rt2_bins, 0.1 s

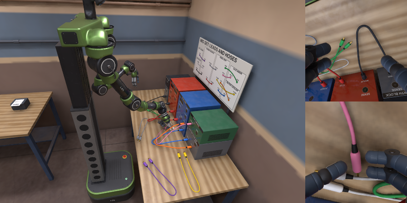R 548 -11 15, 10 6 -99, -52 86 0, 23, tips 0 -20 129, 12 20 130, -12 20 130. L 331 394 275, 19 -9 -98, 42 91 0, 70, tips 0 44 144, 12 -43 145, -12 -43 145. Base. Camera 164 -1067 1061, 19 80 -56, 98 -20 4

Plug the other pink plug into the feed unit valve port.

0 128 128 126 128 128 128 209 128 128 128 128 128 128 128 128 128 128 128 128 128 128 128 112 128 128 128 128 128 128 128 128 128 128 128 128
